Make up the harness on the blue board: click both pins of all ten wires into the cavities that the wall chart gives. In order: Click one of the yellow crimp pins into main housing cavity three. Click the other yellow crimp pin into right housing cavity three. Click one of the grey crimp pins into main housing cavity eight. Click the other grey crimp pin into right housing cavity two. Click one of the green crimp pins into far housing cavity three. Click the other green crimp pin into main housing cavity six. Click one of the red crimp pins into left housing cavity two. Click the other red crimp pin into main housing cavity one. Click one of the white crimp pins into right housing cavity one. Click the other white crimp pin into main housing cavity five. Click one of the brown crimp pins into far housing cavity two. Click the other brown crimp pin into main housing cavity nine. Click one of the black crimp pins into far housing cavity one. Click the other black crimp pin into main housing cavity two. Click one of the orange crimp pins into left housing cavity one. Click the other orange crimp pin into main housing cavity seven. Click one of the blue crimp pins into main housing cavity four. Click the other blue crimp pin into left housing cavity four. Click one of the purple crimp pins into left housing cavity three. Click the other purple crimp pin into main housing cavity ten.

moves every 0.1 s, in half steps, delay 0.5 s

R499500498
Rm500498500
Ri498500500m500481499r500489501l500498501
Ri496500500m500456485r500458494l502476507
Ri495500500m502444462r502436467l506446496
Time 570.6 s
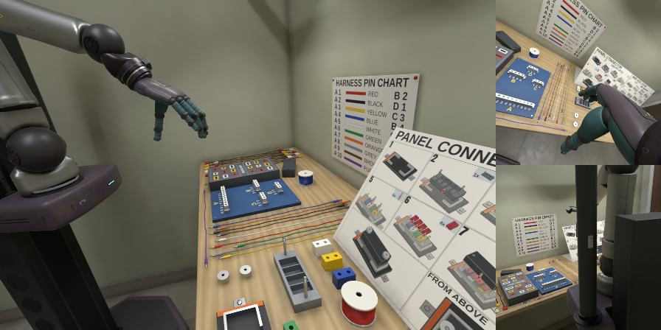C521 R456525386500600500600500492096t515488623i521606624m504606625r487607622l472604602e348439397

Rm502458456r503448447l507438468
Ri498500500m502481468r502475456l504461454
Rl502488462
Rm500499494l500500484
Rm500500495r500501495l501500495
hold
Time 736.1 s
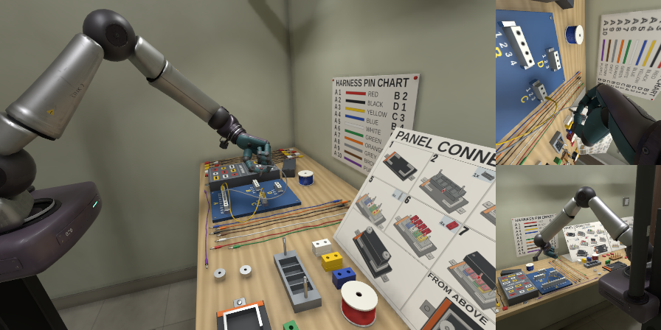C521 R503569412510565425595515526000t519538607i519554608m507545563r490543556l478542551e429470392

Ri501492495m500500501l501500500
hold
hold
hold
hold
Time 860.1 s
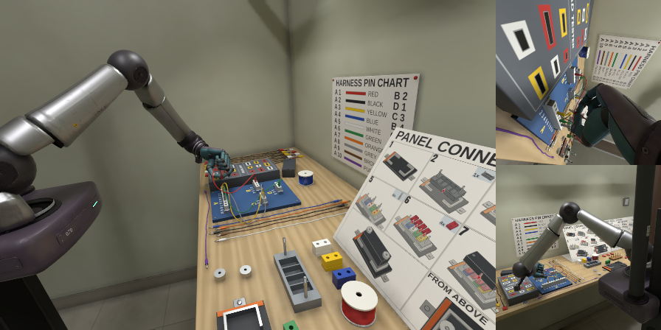C521 R468580438515556418598500518000t518537606i519553608m507545562r490543556l478542551e423485412

R494518501
R495522503
R495518503
R495510503
R495506503
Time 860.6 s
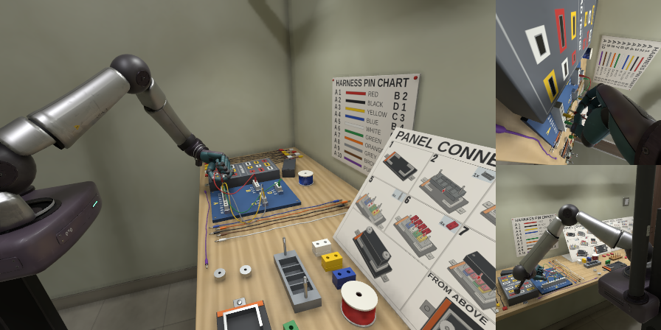C521 R467582438515556418598500518000t518537606i519553608m507545562r490543556l478542551e423487413

R492504506i502491494
R493506508t502511494i503489492
R492504511t502512494i503487491
R494500512t502511494i503488492
R493500512t502512494i503487491
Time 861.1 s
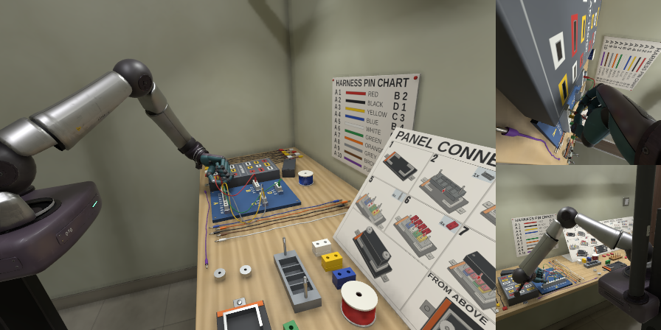C521 R467586439515556418598500518000t518537606i519553608m507545562r490543556l478542551e423489415

R492500511t503514492i504485489
R491502509t503516490i504484487
Rt503517489i504482486
R494502501
R493504499
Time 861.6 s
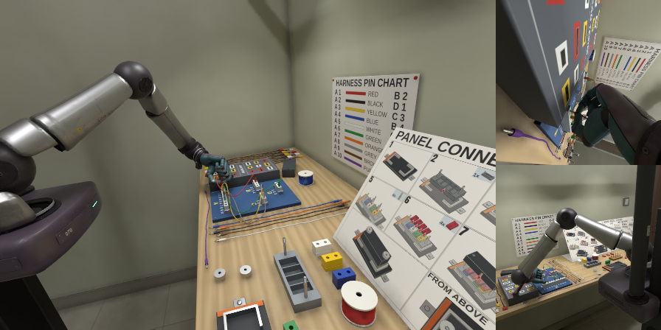C521 R466586441515556418598500517000t517538606i519554609m507545562r490543556l478542551e422491416

hold
R495506498
hold
R496506500
R495506503
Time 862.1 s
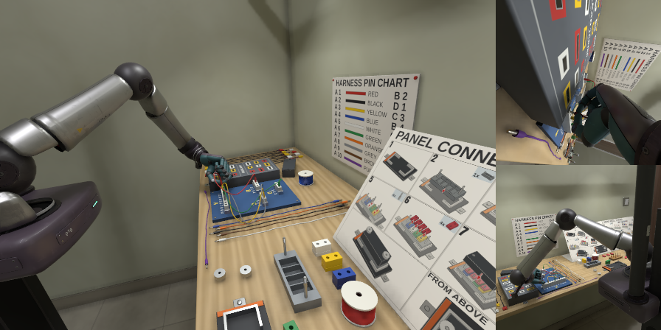C521 R466587442515556418598499518000t517538606i519554609m507545562r490543556l478542551e422491417

hold
R491506500
hold
R493506499
hold
hold
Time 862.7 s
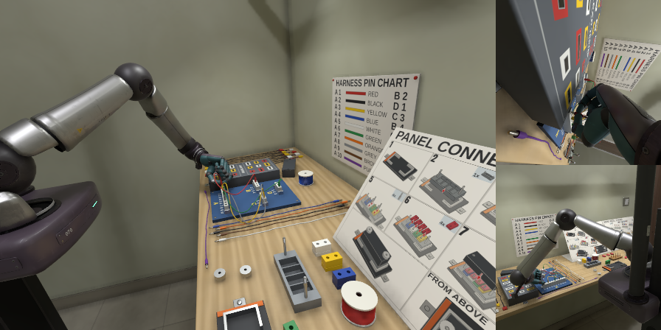C521 R466587442515556418598499518000t517538606i519554609m507545562r490543556l478542551e422492417

R493502499t502509495i502490493
R493498499501498502500t501500500i500499500
R496490497504498503500t500498500i499502500
R499482494508498503500t500495500i499503499
R506474488510500502500t500493501i499507499m500499503r500499502l500499501
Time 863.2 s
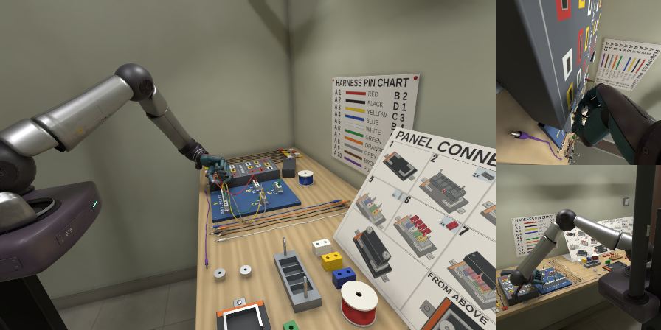C521 R466587442515556418598499517000t517538606i519554609m507545562r490543556l478542551e422492417

R507472488512500501500t500497500i499506499m500498507r501497503l501497503
Ri499503499m500498507r500498506l500499504
R502488495m500499507r500499504l501499503
R500496496503500501500i500499500m500501505r500500503l501500506e508500494
Rt500505500i501495500m500501505r500500505l501499505
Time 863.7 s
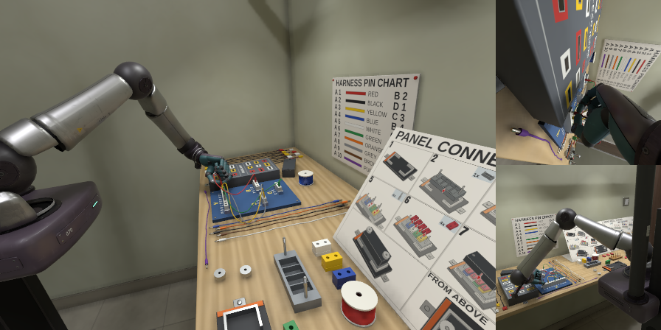C521 R465587442515557419598500518000t517536606i518556609m507545562r490543556l478542551e422490416

R499498498
Rt500504500i501495500
Ri500495500
R499500498i500495500
Rt500501500i500495500
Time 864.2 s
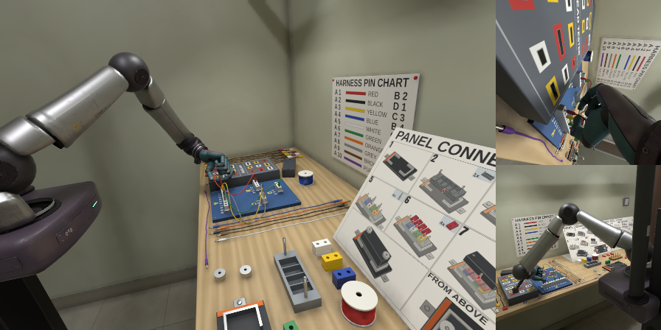C521 R466584441515561422598500518004t517533606i518561608m507543572r490540562l478539556e423486413

Rt500503500i501495499
Rt500504500i501495499
Rt500505500i501495498
Rt500502500i500499499
Rt501507495i501492494m500500498r500500499l500500499
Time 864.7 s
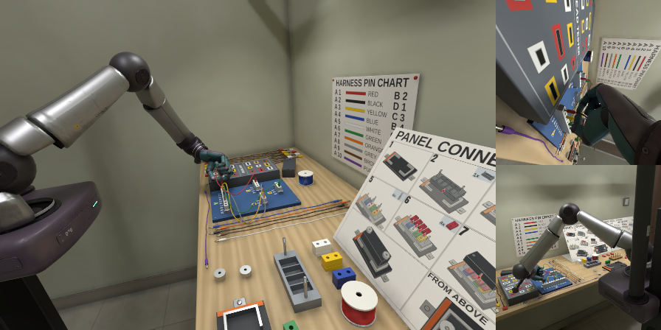C521 R466584441515562423598500518000t517538606i519554608m507543575r490540566l479539559e423486412

Rt502514491i503486490m500500497r500500497l501500497
Rt503519487i503481485
Ri500483487m500500497r500500497
R497500499t503516490m500500497r500500497l501501497
R496506497t503513492i503486490m500500497
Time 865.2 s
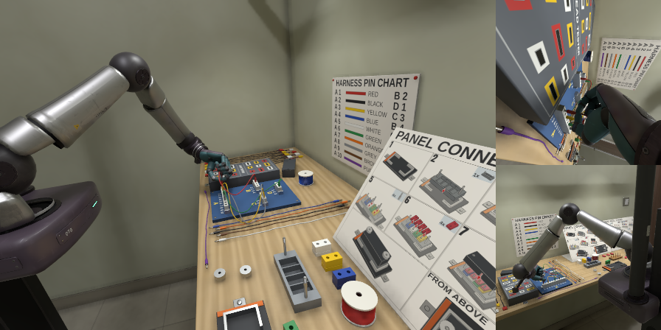C521 R466584441515562423598500518000t517539607i519552609m507544575r490540566l479539559e423486412

R496512497t502510494i502489492m500500497r500500497
R494518496t502507496i502492494m500500497r500501498l500501499
R492524497t502504498i501495497
R491526495t502503499m500500501r500501501l500500501
R491528495r500500502
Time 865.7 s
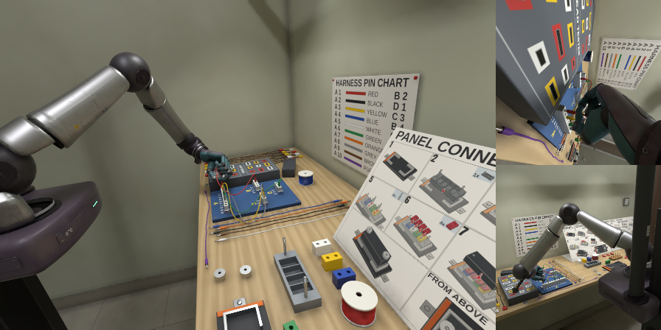C521 R466584441515562423598500518000t517542606i519551608m507544570r490540562l479539556e423486412

R491526495m500500503l500499502
R491520495t502504498
R492516497t503506498i502492496
R493514499
R496514500t504506498i501490494m500500499
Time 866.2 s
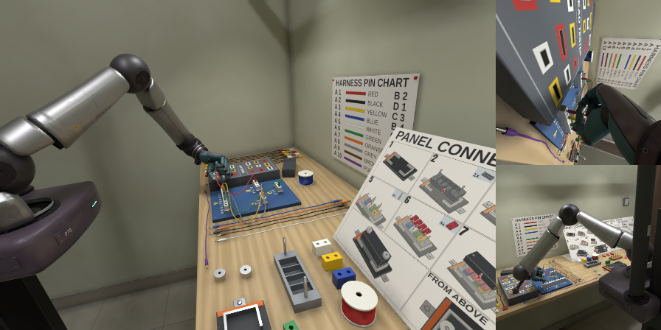C521 R466585441515562423598499518000t516541605i519552607m507544567r490541560l479541554e423487413

R496514502
R498512501t504507498i498489493r500501499l500501499
R501510497
Rt506508498i503488493m500500499
hold
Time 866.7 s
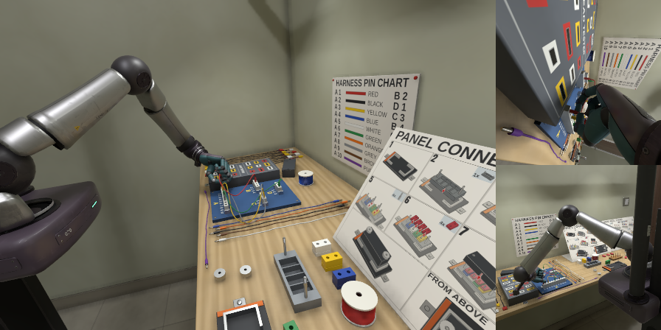C521 R466587440515562423598499518000t515541604i524553610m507544570r490541561l479540556e423488413

Rt506509497i503487492m500500498r499500499l500500499
R498510496
Rt506511496i503486491r500500499
hold
Rt506512495i503486490m499501499r500501499l501500499
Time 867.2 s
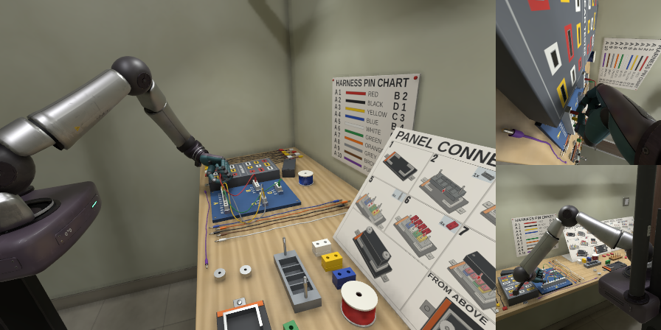C521 R466587441515562423598499518000t513541604i519553609m507544569r490541561l478541555e423488414

hold
Rt507513494i504485489r500501499
hold
Rt507512494i503484488m500500499r500500499l500501499
hold
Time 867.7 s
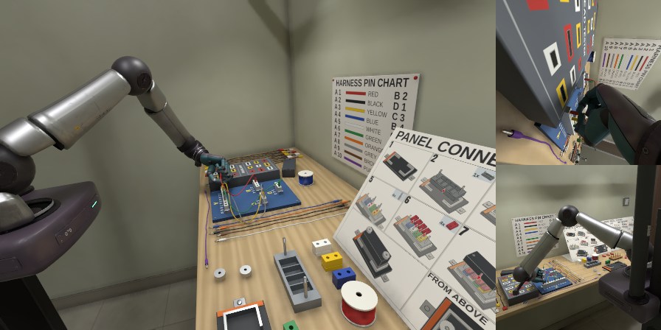C521 R466587441515562423598499518000t512541604i519552609m507544567r490541560l478541554e423488413

Rt508513493i504484488m500500498r500500498
Rt508514493i504483487l500500499
hold
R496504497t508515492i504482486
R496494497m500500499r499501499
